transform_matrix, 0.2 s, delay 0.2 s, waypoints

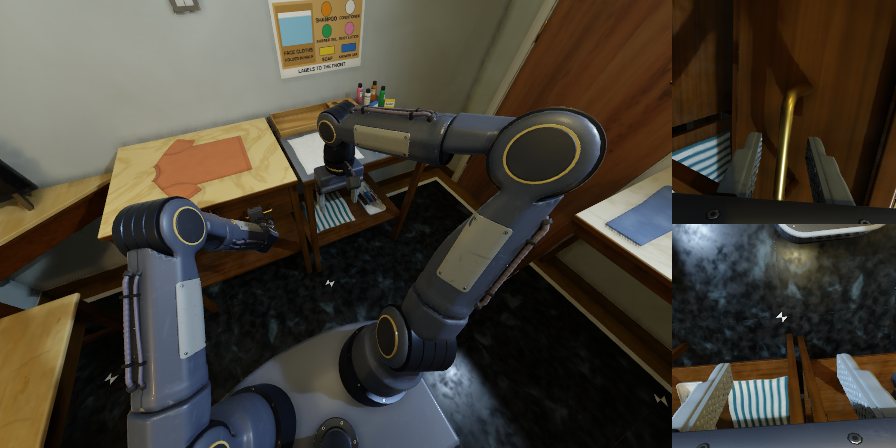R 422 -218 912, 0 0 -100, 1 100 0, 85. L 660 4 714, 88 0 -48, 48 0 88, 36. Base. Head -25 52. Camera 41 -33 1362, 56 -26 -79, -42 -91 0
right matrix: -1.000 0.008 -0.001 0.422 0.008 1.000 0.001 -0.218 0.001 0.001 -1.000 0.912; gripper: 0.085
left matrix: -0.003 0.481 0.877 0.660 1.000 0.002 0.002 0.004 -0.001 0.877 -0.481 0.714; gripper: 0.036
base: 0.000 0.000 0.000
head: -0.436 0.908

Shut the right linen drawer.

right matrix: -1.000 -0.001 -0.003 0.422 -0.001 1.000 -0.008 -0.217 0.003 -0.008 -1.000 0.912
left matrix: 0.009 0.473 0.881 0.619 1.000 -0.002 -0.009 0.004 -0.003 0.881 -0.473 0.736
